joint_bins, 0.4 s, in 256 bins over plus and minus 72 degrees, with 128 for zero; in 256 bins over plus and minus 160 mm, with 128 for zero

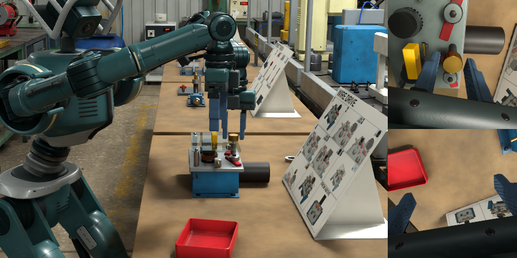R joints 109 24 -85 60 -81 110 -156, 558 -182 237, 0 0 -100, -24 97 0, 110. L joints 123 18 -120 83 -56 78 159, 497 79 139, 0 0 -100, 97 26 0, 35. Torso joints 329. Base. Camera 1095 -1500 554, -40 89 -23, 91 41 1

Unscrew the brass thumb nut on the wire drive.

128 128 128 128 128 128 128 255 120 132 140 128 118 135 55 80 128 128 128 128
